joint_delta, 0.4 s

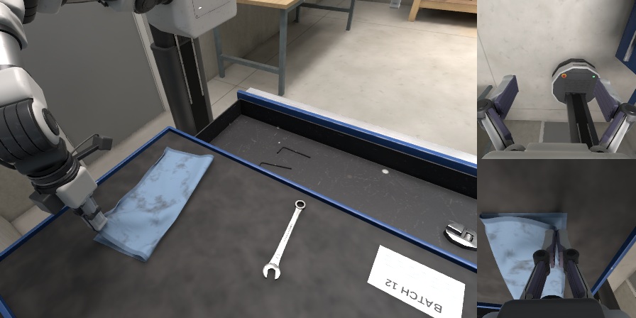R joints 142 67 64 -53 -65 49, 437 -749 167, 0 1 -100, -97 -25 0, 2. L joints 129 0 65 0 -64 0, 680 247 286, 0 0 -100, 0 -100 0, 96. Torso joints 686. Camera 852 -802 595, -46 54 -71, 81 58 -8

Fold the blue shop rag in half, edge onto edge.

R468509495510525493511 L500500501500500500500
